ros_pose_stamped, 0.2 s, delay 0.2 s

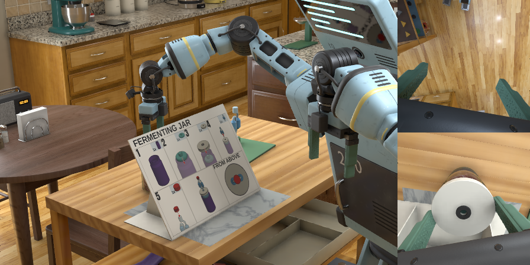R 402 -638 178, 0 0 -100, -72 -70 0, 91. L 329 161 354, 0 0 -100, 0 100 0, 110. Base. Camera 1149 1202 886, -42 -85 -33, -89 45 -3
right_pose: {position: {x: 0.4020, y: -0.6384, z: 0.1783}, orientation: {x: 0.921, y: -0.390, z: 0.001, w: 0.000}}
right_gripper: {position: 0.0914}
left_pose: {position: {x: 0.3286, y: 0.1611, z: 0.3538}, orientation: {x: 0.000, y: 1.000, z: -0.002, w: 0.001}}
left_gripper: {position: 0.1100}
base: {forward: 0.0000, left: 0.0000, turn_left: 0.000}

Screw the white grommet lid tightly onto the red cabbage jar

right_pose: {position: {x: 0.4026, y: -0.6370, z: 0.1760}, orientation: {x: 0.674, y: -0.739, z: 0.001, w: 0.001}}
right_gripper: {position: 0.0814}
left_pose: {position: {x: 0.3284, y: 0.1610, z: 0.3540}, orientation: {x: 0.000, y: 1.000, z: -0.002, w: 0.001}}
base: {forward: 0.0000, left: -0.0001, turn_left: 0.000}
